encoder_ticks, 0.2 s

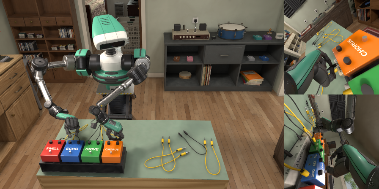R joints 119 51 -131 94 37 18 19, 633 -131 166, 72 27 -64, 3 91 42, 13, tips 15 27 124, 15 67 125, 6 43 74, -10 40 66, -21 39 60. L joints 108 1 -122 57 93 -98 139, 586 88 79, 3 0 -100, -3 -100 0, 0, tips 18 -36 106, 19 -56 108, 7 -45 62, -10 -43 56, -22 -42 51. Torso joints 260. Base. Camera 1556 307 992, -85 -6 -53, -5 100 -3
3398,2630,561,3117,2471,2254,2262,13,15,27,124,15,67,125,6,43,74,-10,40,66,-21,39,60,3280,2056,655,2695,3108,936,3634,0,18,-36,106,19,-56,108,7,-45,62,-10,-43,56,-22,-42,51,260,0,0,2048

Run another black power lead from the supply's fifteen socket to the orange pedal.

3398,2630,561,3117,2471,2253,2262,13,15,27,124,15,66,125,6,43,74,-10,40,66,-21,39,60,3261,2028,656,2629,3114,917,3624,0,20,-48,100,22,-43,100,7,-45,62,-11,-43,55,-21,-42,51,260,0,0,2048
